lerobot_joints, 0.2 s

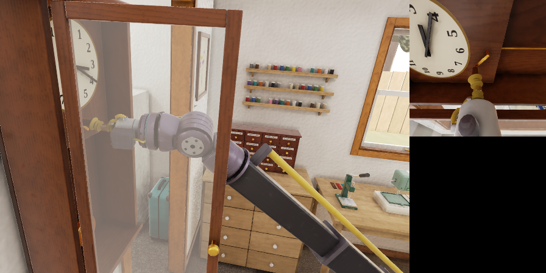R joints -67 130 294 310 -21 -42 -88, 493 917 1669, 61 80 0, 20 -14 -97, 40. Torso joints 470. Camera 16 995 1818, 77 -54 -34, -56 -83 6
{"j1.pos": -66.8, "j2.pos": 130.0, "j3.pos": 294.4, "j4.pos": 310.5, "j5.pos": -21.4, "j6.pos": -41.8, "j7.pos": -87.8, "grip.pos": 100, "t1.pos": 470.2}

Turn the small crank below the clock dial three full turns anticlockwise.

{"j1.pos": -67.0, "j2.pos": 128.7, "j3.pos": 286.8, "j4.pos": 302.8, "j5.pos": -22.3, "j6.pos": -40.8, "j7.pos": -86.8, "grip.pos": 100, "t1.pos": 470.0}
